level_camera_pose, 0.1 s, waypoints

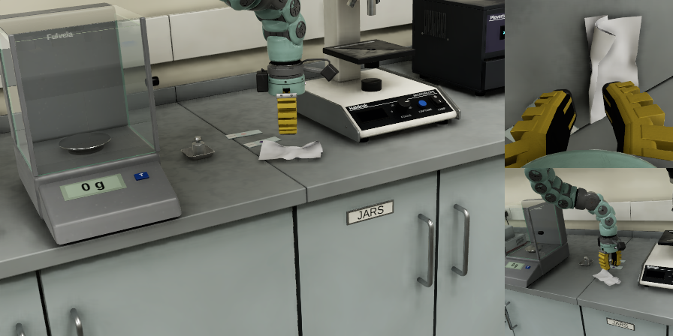R 41 441 1398, -1 100 -2, -5 -2 -100, 27. Camera 496, -2 35 94, 100 6 0
R510610599499600498495498400027

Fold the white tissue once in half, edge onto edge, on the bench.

R511611599499600499494499400026
